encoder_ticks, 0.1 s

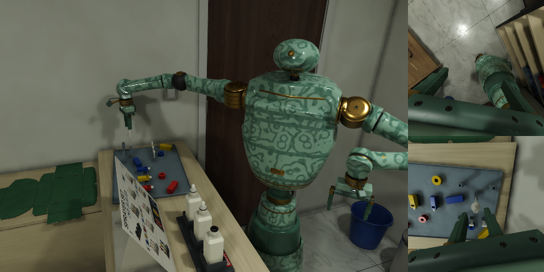R joints 81 106 -94 46 134 -97 1, 106 -812 1049, 1 1 -100, -54 -84 -1, 34. L joints 46 74 -61 144 103 -108 101, 269 282 992, 0 0 -100, 0 -100 0, 110. Torso joints 408. Base. Camera 1287 182 1694, -82 -38 -42, -43 90 1
2975,3250,973,2572,3572,948,2062,34,2568,2892,1354,3682,3221,819,3196,110,408,0,0,2048

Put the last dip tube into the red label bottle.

2976,3248,957,2576,3570,967,2057,34,2569,2892,1354,3682,3221,818,3197,110,408,0,0,2048
